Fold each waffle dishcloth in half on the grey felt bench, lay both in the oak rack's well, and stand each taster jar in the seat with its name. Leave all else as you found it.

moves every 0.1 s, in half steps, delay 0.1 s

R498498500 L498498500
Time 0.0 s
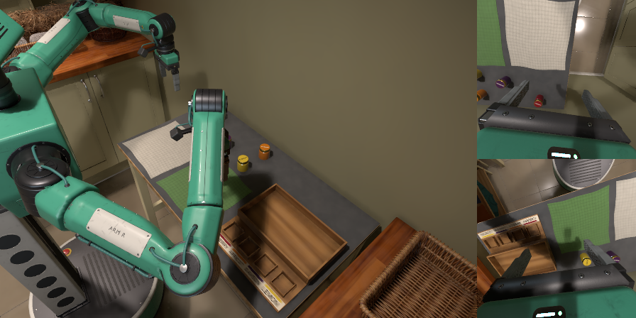C545 R484660401500600501444500583110e479645317 L435660513500600500443500582110e353613555

B501496501
B502487503
B504475507
B507463510
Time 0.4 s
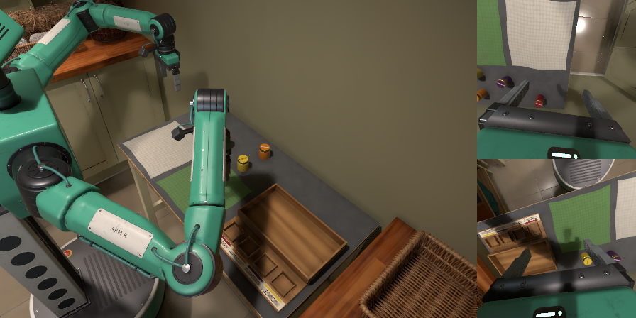C545 R486659400501600500443500582110e481646316 L437660511500600500442500581110e354613554

L504498493 B509453512
B510445514
B511440515
B512437516
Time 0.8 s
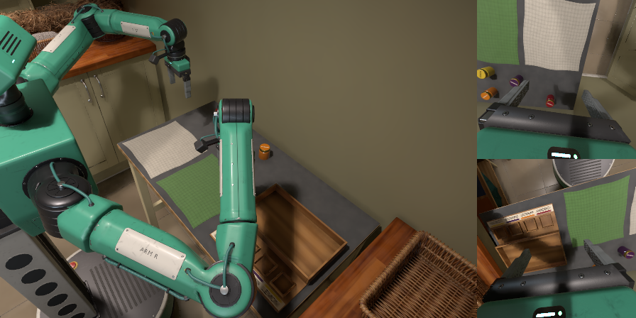C545 R502660390500600501440500580110e498646307 L448660499500600500439500579110e363613540

B512437516
B511440516
B510446514
B509453512
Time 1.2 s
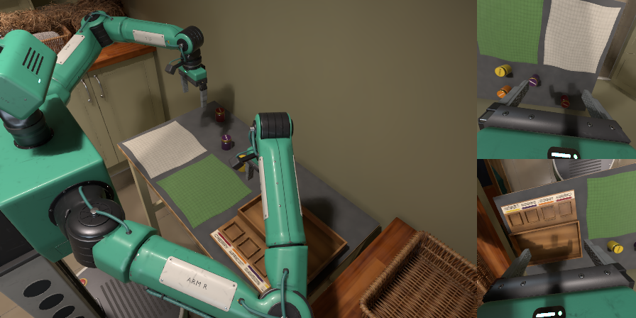C545 R523660379500600501436499577110e522646296 L463660485500600500435500576110e376613522

B507464509
B504475506
B502487504
hold
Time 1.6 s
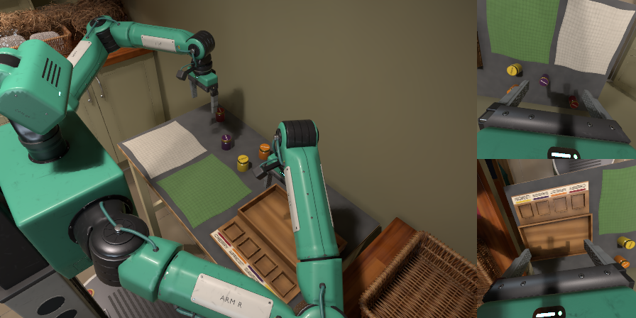C545 R533660373500600501434499576110e537645290 L471660478500600500433500575110e384614512

R493496502
hold
hold
R483506515500510500497e506488514 L487506500500490500497
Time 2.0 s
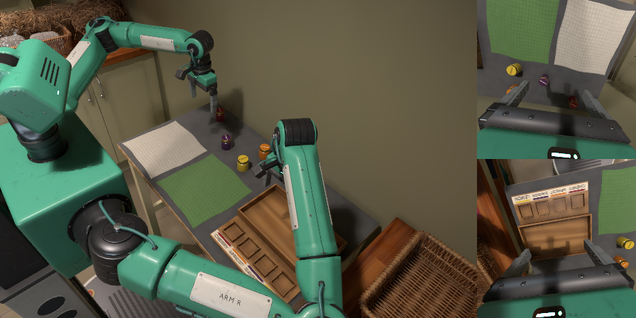C545 R533660374500600501434500575110e538645290 L471660479500600500433500574110e384613511

R459514537499520502492e510474528 L472514508498480499492e489506503
R438518558499528502500e514464542 L457520518498472499500e484504503
R429522566501534503495e515460553 L450524520498468499495e454516513
R426526569501538503500e517474566 L448526517496466499500e448522513
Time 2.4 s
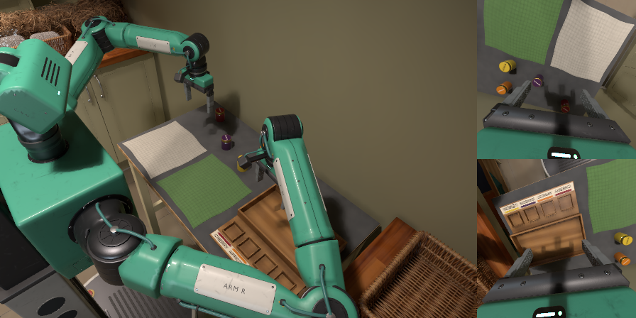C545 R524663383499600501448499585097e539641295 L465663481499600500422500563097e380614513

R428526568501538503495e517494579 L451526516496466499495e448520511
R428526568501536503500e514500588 L451526516497464501500
R429528566501536503495 L451526516497464501495
R427528567501538503500 L451526516498466499500
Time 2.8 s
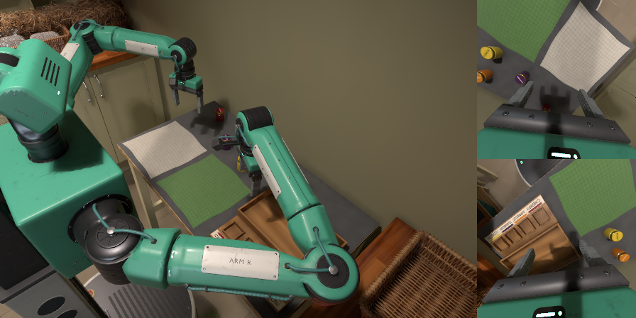C545 R509669398498600501473498596087e543637311 L455669484500600497408501540087e368618515

R426526569501538504495 L451526516498466499495
R428526570501536503500 L451526516496464501500
R428526568501536503494 L451526516496464501494
R428526568501538503500 L451526516497464501500
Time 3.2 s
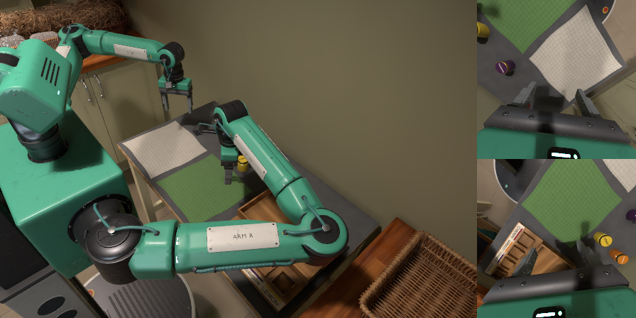C545 R493676413496600502501498600076e543639332 L444675488501600495401502514076e356622516

R428526568501538503495e483508593 L453524515497466501495
R429526566501536503500e478504591 L453524515498466499500
R431526566501536503495 L453526515498466499495e448516492
R431526566501538503500 L452526514497466501500e449510490
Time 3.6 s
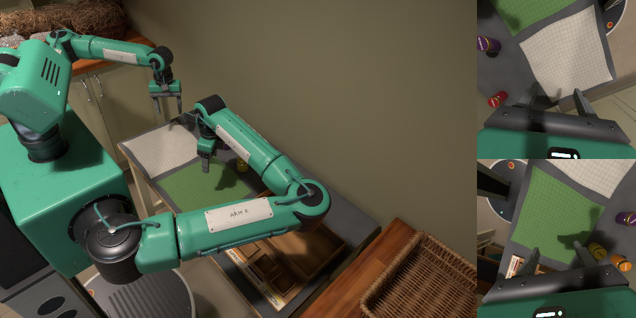C545 R478682428495600503529498596066e539640353 L434682492503600494401502488066e343627515

R428528568503538503495 L453524515497464501495
R428526568503536503500 L453524515497464501500
R431526566501536503495 L453526515498464499495
R433526567501538503500 L453526515498466499500
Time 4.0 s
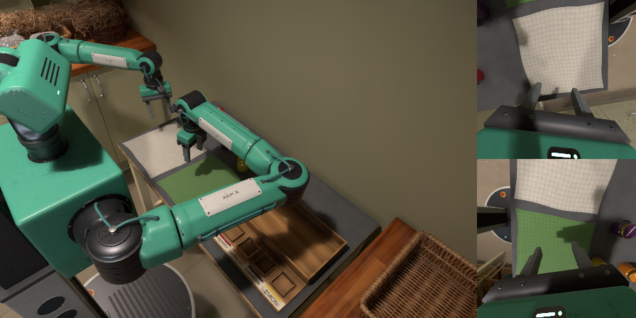C545 R462688444494600505554499584056e531642372 L424687496504600492407501462056e331630513

R432530564501536503496 L454528513497466501496
R438544558503532503500 L458542512497470501500
R449558549503528503500 L465558510498474499500
R470562528501518503500 L479560506500484500500
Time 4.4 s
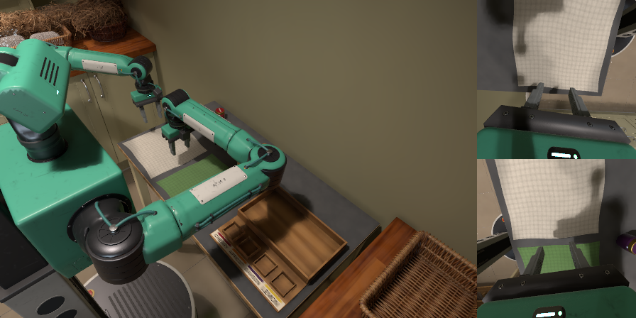C545 R448697458494600507574500567052e520647388 L414696499506599491419500441052e320635509

R489552509 L492552500
R500530500 L501528498
L501508496500500500500
R501500496 L499498497
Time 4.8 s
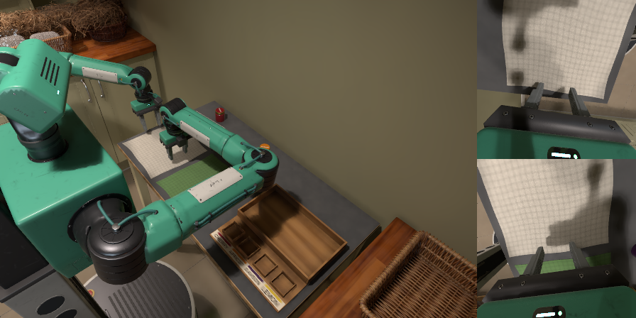C545 R446706460493599508577500563052e516653392 L413705500506599492422500437052e317638508

hold
hold
hold
L501496496
R499496496 L502494494
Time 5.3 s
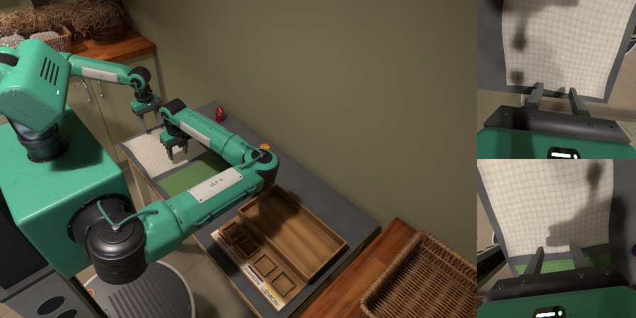C545 R446706460493599508577500563052e516653391 L413705500507599491422500437052e317638507

hold
hold
hold
R500520492500498500500 L497522495500496500500
R500542487500496500500 L494544494500494500500
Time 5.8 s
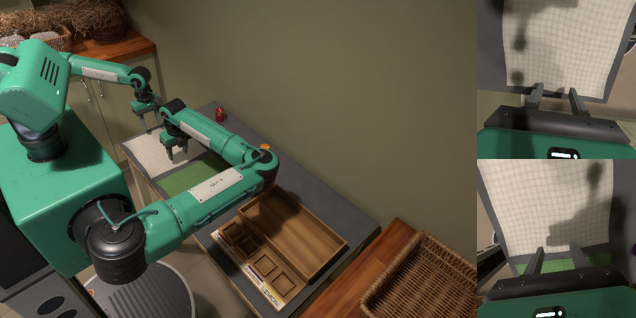C545 R446706460493599508577500564052e517654391 L413705500507599492422500437052e317638508

R499548489500496500500 L495550494
R500536494 L499538497e510502503
R499520496 L499520497
R499516496
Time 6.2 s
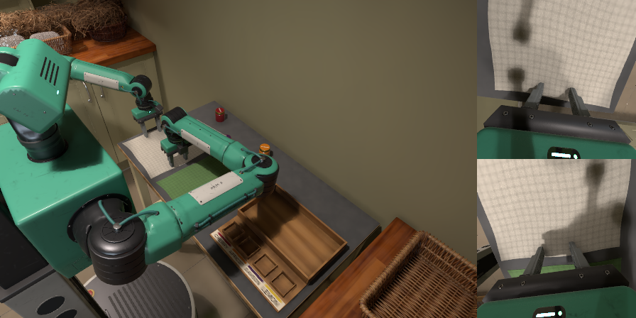C545 R446714459494599508576500565052e517657390 L412714499507599492424500435052e318639508

hold
hold
R501512496499500502490 L499508497500500500490
R501508496499500502490 L499508497500500500490
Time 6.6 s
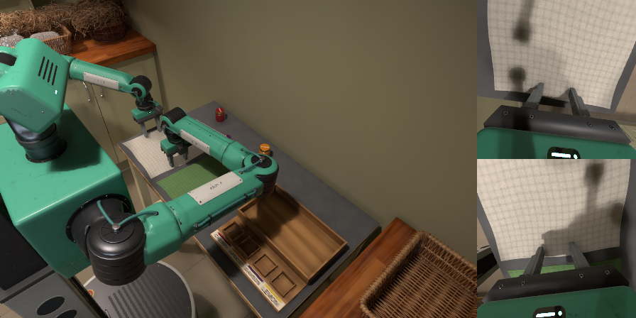C545 R446714459494599508576499565052e516657390 L412714499507599492424500435051e318639508

R499506496498500499490 L500508500500500500490
R499506496498500499490 L500506500500500500490
R499504497499500502490 L498506499500498500490
R501504498499500502490 L498504499500498500490
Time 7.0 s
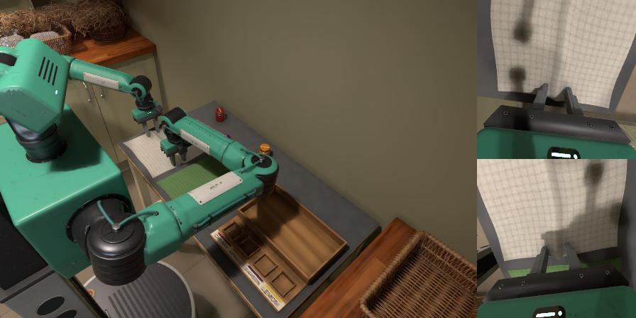C545 R446714459494599508576499565032e516657390 L412714499507599492424500435027e318639508

R499502497500500500490 L499504497500500500490
R499502496500500500490 L499502497500500500490
R499500496500500500490 L499500497500500500491
R501500496500500500492 L501500498500500500492
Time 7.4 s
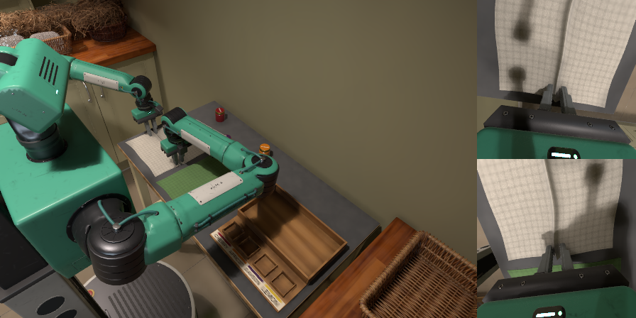C545 R446714459494599508576499565013e517657390 L412714499507599492424500435007e318639508

R499500497500500500494 L501500498500500500495
R499500497
R499500497500500500495
hold
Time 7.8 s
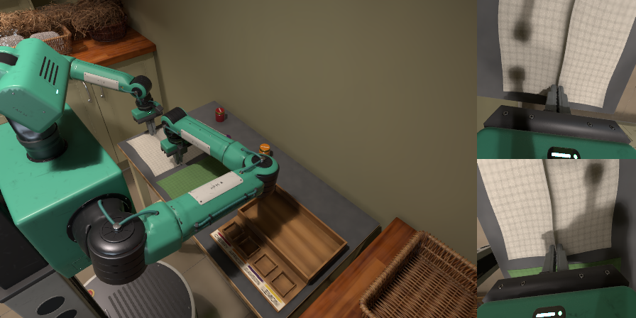C545 R446714459494599508576499565002e517657390 L412714499507599492424500435002e318639508

hold
hold
R494474492497500501500 L492474493499500502500
R488444486497500503500 L485444487497500503500
R481416481496500505500 L481416481497500503500
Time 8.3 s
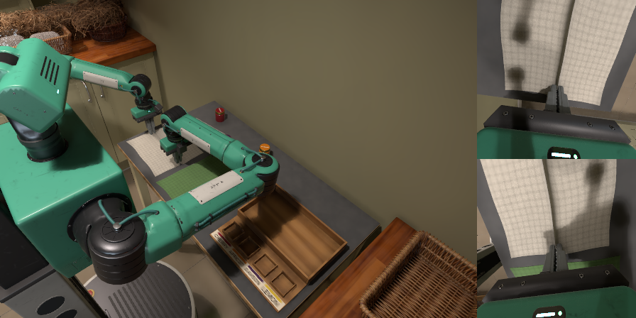C545 R445710458493599507576501565002e517656390 L411711499506599491424499435002e317639508

R478404476496500505500 L477404478496500505500
R478398476494500505500 L476398478496500507500
R479406479494500505500 L479404481496500507500
R487428488494500505500 L487428489496500505500
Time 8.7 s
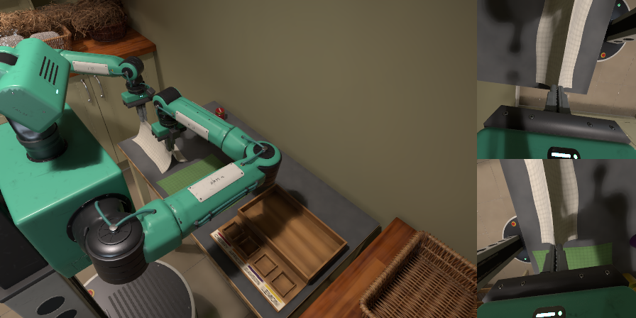C545 R440687453489599504576506565002e517644392 L406688494502599488424494435002e312636505

R501458498496500505500 L499458497496500505500
R519500512 L519500514e527488513
R536538526 L535536528e538490518
R547564536 L545562537
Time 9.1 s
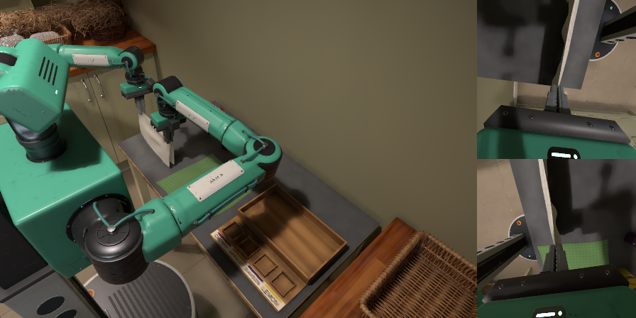C545 R442685455487599502576509565002e517643392 L408686496500599486424491435002e314634506

R552574541 L549574543
R553580544 L553578544
R555578545 L555576545
R555570545 L555568545
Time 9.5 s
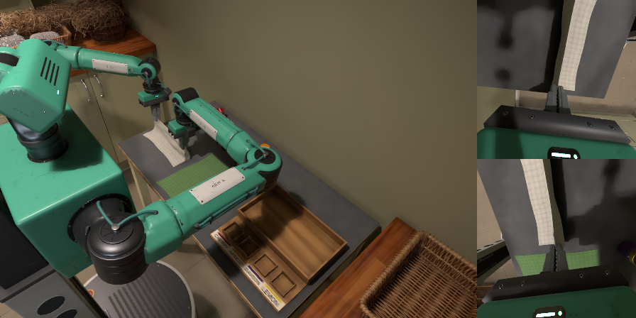C545 R453701465486599502576509565002e518651390 L419701505500599486425490435002e325635511

R554558542 L553556544
R549538538 L546538540e560504515
R538522531 L538522533
R522510515 L522508517
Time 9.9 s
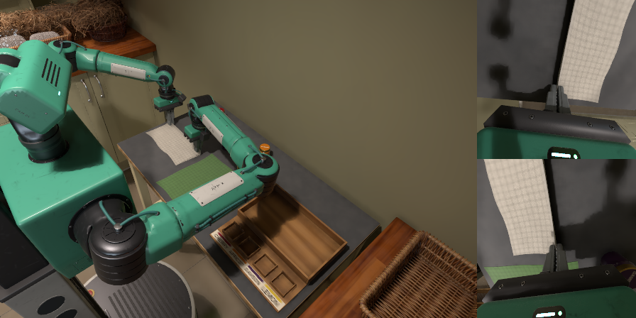C545 R464711474486599502576509565002e516657391 L430712515500599486425491435003e338637515

hold
R501500498
hold
R501500498500500500521 L501498498500500500522
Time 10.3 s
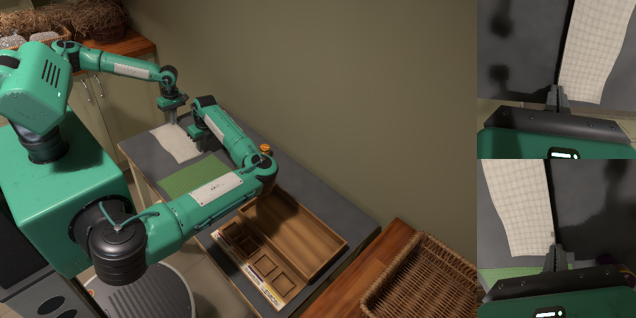C545 R466712476487599502576509565002e516657391 L432713516500599486425491435003e341637516

hold
L501498498
hold
R499492497 L501492498
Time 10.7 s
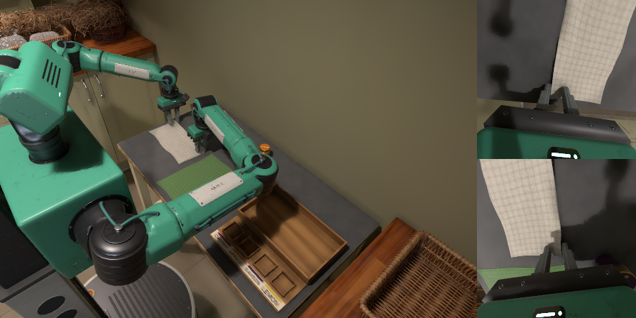C545 R466712476486599502576509565023e516658391 L432713517500599486425491435025e341637516

R501474496 L501472496
R502454492500500500503 L503452490
R509446471501500498500 L509446471500500500505
R516454448501500498507 L517454447503502499507
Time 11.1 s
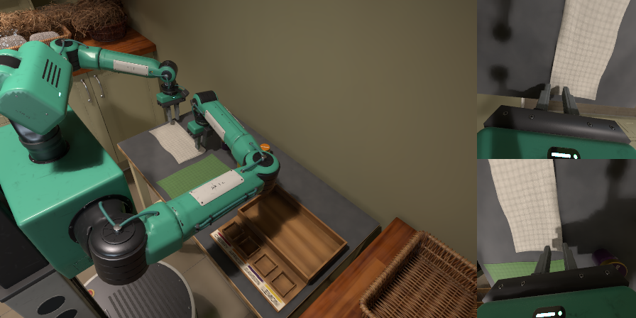C545 R466706475487599502576509565023e517655391 L432707515500599486425491435025e341636515

R527474427503500499500 L528472425
R534490412503500499506 L533490410503500499504e538490506
R534496406501502498500 L536498404501500498500e542490507
R532498405501502498504 L534498406501502496504e551494505
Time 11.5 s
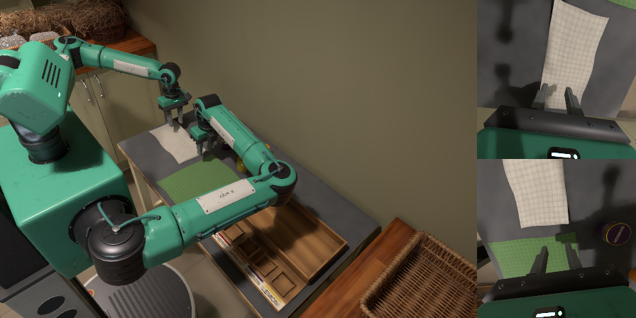C545 R472701458488599504576506565035e526652379 L439702499501599488424493435036e345633516

R531498407501500498500 L534498406501502496500e555492505
R533500408501500498504 L534498406501502496504
R534500406501502496500 L534498404
R534498406501502496504 L534498404503500499504
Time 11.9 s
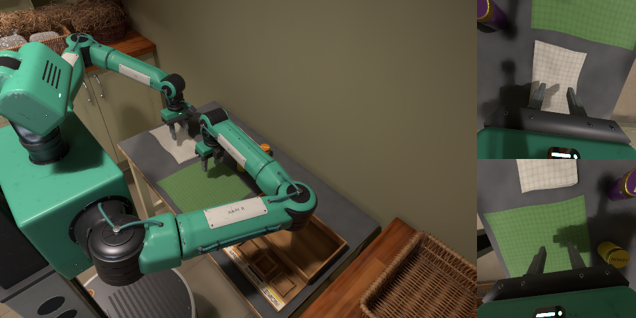C545 R480701436491599506577503564043e538652356 L447702476504599489423496436044e361631517

R534498406 L534498404503500497500
R534498406501500498504 L534498404501502496504e585490491
R531498409503500499500 L533498410501502496500
R528500419503502499500 L530500419
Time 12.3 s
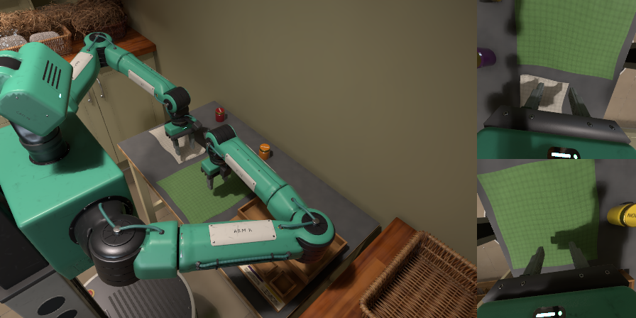C545 R487701419493599507577501563051e542652340 L454702459505599491422499437052e374630516

R518512443 L521512441501500498500
R510522469 L510522468
R504518489 L502518488
hold
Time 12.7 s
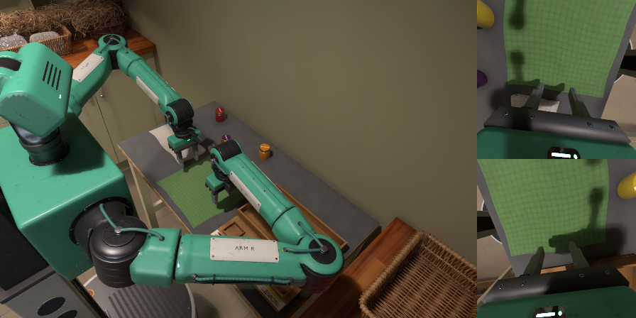C545 R491704408493599509578500563051e543653325 L458705448506600492423500437052e387630514

hold
hold
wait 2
R496498501 L497500501
L496500501
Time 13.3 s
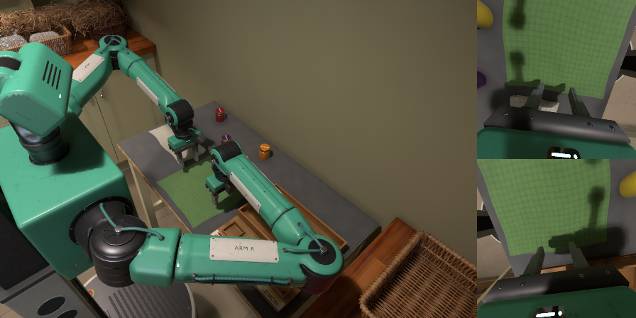C545 R491705408493599508578500563051e543653325 L458705448506599492422500437052e387631513

hold
R498500499
hold
hold
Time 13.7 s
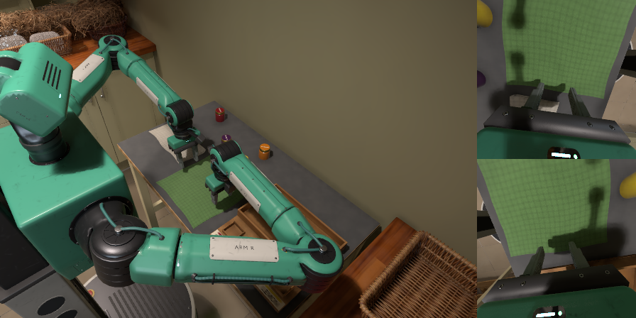C545 R490705409493599508578500563051e543653325 L457706448506599492422500437052e387631514

R497520495501496498500 L495520494500498500500
R496542492501494498500 L494542492500496500500
R498548493500496500500 L496548492500496500500
R499540497e496516499 L497538497
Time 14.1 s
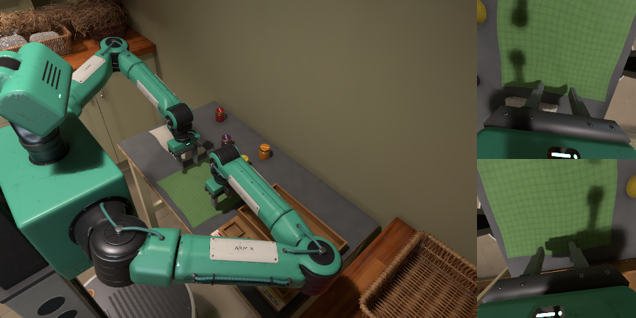C545 R490709408494599508576500565051e543656325 L457710448506599492423500436052e388633514

R499522497e498506499 L498520499
hold
L498508499
hold
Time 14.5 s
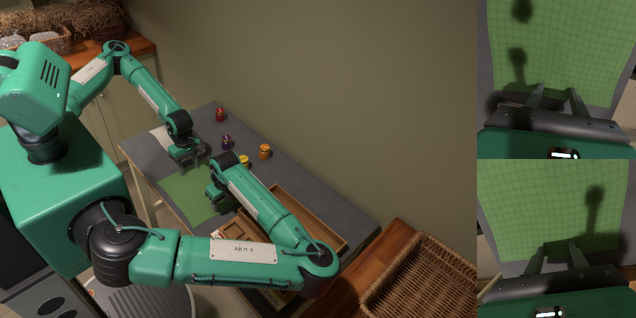C545 R490714408494599508576499565051e542657324 L457714447507599492424500435051e389636514

R496508499499500502490 L498508499500500500490
hold
hold
hold
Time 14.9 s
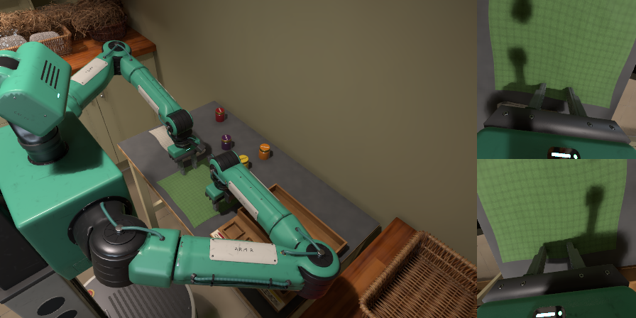C545 R490714408494599509576499565042e542657324 L457714447507599492424500435043e389636514

R499508497497500501490 L497508501500500500490
hold
R497506497499500502490 L498506499500500500490
R497506497499500502490 L498506499500500500490
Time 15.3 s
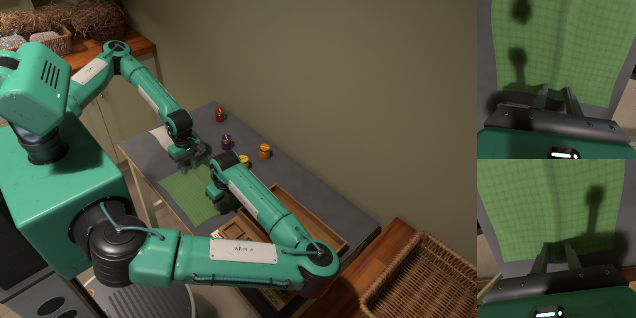C545 R491714408494599508576499565025e542657324 L457714447507599493424500435026e389636514

R497504497499502502490 L498504499500500500490
R497504497499502502490 L498504499498500499490
R497502497500500500492 L498502499498500499492
R497502497498500499492 L498502499500500500492
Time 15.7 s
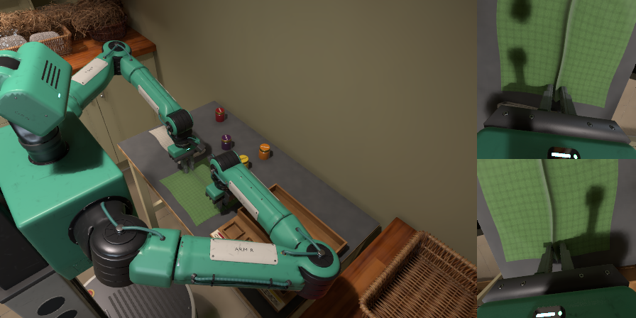C545 R490714408494599509576499565007e542657324 L457714447507599492424500435008e389636514

R498502499497500501495 L498500499500500500495
R498500499499500502500
hold
hold
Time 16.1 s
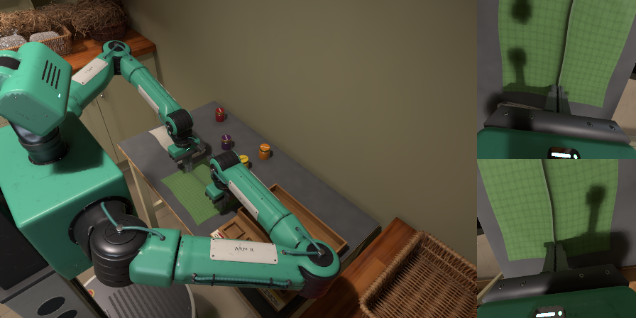C545 R490714407493599508576500565002e542657324 L457714447507599492424500435003e388636514

R492476493499500502500 L492476493499500502500
R483446486497500503500 L481446486497500503500e492466500
R476420478497500503500 L474418481497500503500
R470406474494500505500 L469406478496500505500
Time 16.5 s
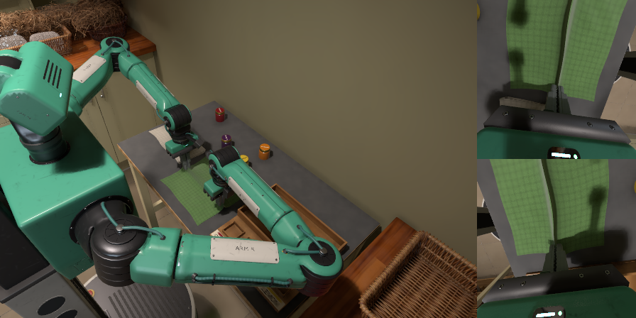C545 R488706406492599507576502565002e543655324 L455707445506599491424498435003e387632514

R470402474494500505500 L470402474496500507500
R474408477494500505500 L472408476496500507500
R484430484494500505500e503460505 L481430486496500505500
R495456496496500505500 L493456496497500503500e493476496
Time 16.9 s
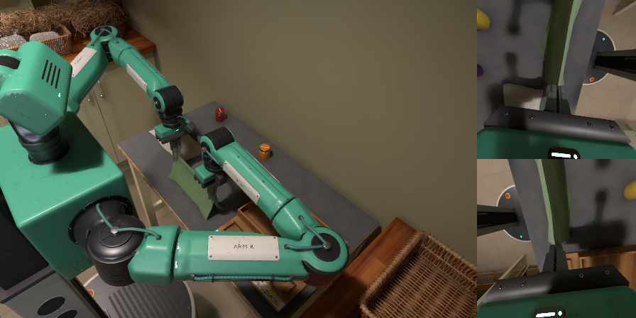C545 R482686401489599504576506565002e544645325 L449687440502599488424493435003e384622513

R513498512497500503500 L513498512499500504500
R532536525 L531536527
R545564537 L544564539
R549574543 L551574545
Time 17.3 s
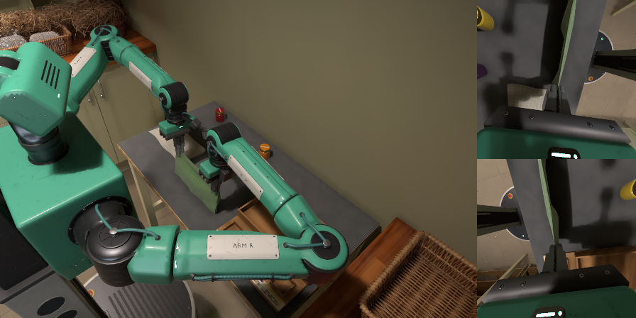C545 R487688404486599502576509565002e544644325 L453689444499599486424491435003e384622513

R551578543 L551578545
R553576544 L551578545e526542498
R555570547 L555570547501500498500e529536494
R555558547 L555556547
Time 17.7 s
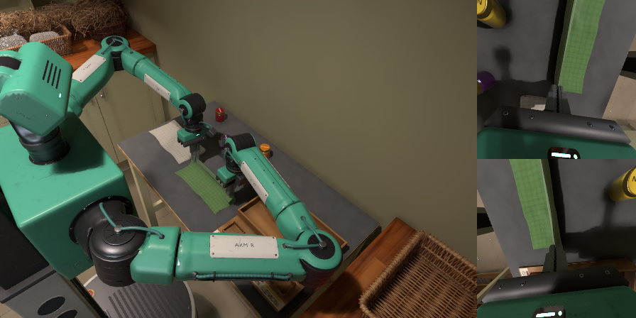C545 R500706415486599502576509565002e543654329 L466707455499599486424490435003e391633513

R548540540 L548538542
R538522531 L536522532
R520508517 L519508519
L506502506
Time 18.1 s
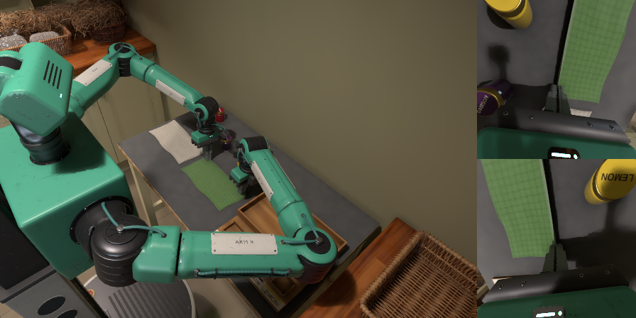C545 R508712422486599502576509565002e542657332 L474713462500599486424490436003e394637512

hold
hold
R500500500500500500520 L498498499500500500520
hold
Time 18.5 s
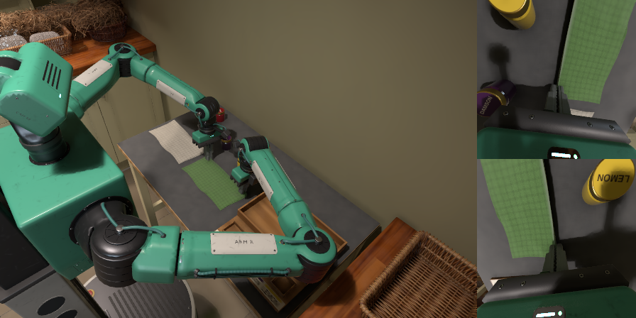C545 R508712422487599502576509565002e542657332 L474713463500599486424491435003e394637512

hold
hold
R498492499 L498494499
R497470501e502478507 L498472499
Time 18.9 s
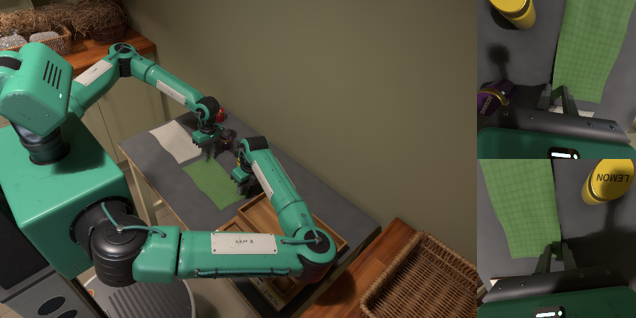C545 R508713423486599502576509565022e542657332 L474713463500599486424491435023e394637512

R494448506e503470511 L494448505
R478444524501500498505 L477444526500500500505
R460456548500500500506 L461456551500500500506
R446474571 L446474571
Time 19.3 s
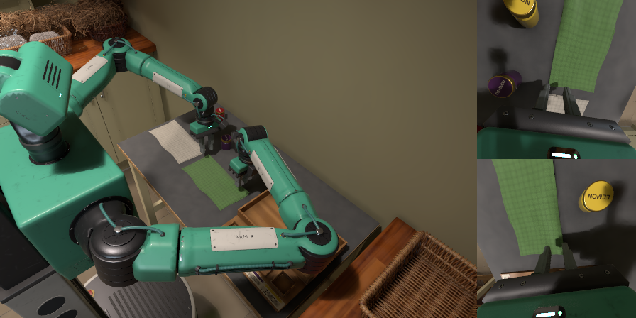C545 R505703426487599503576508565028e542652335 L471703466500599486424491435029e390633513

R439492581500500500504 L436490583500500500504
R434498584 L433500586e412500514
R434498584501500498504 L433500586502500501504
R434498582 L436498583
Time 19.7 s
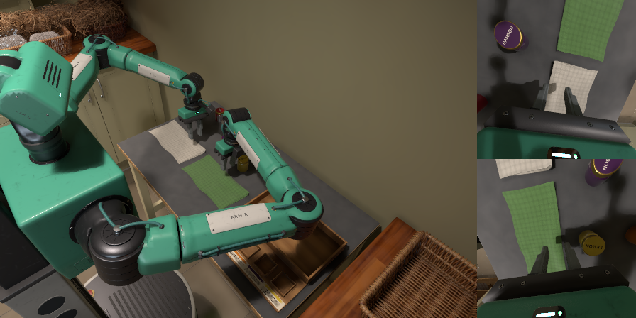C545 R492701444487599502576509565036e538652355 L458702484500599486424491435037e372632517

R434498584502500501503 L436498585500500500503
R436498583 L436498585
R436498583502500501504 L434498584502498501504e432504495
R439498579 L437498579e439500493
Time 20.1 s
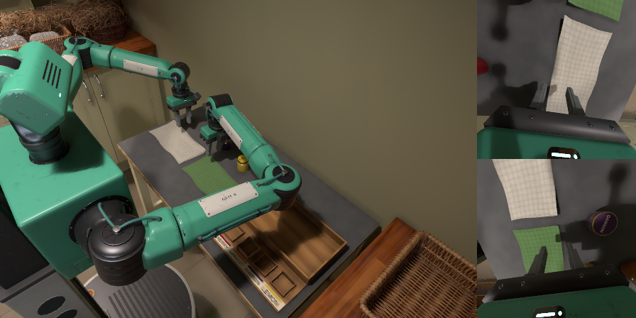C545 R478701463487599502576509565043e528652376 L444702503501599486424491435044e354634517

R444502572 L444500572
R459514550 L460514553
R477524526 L478524529
R494518506 L493516508
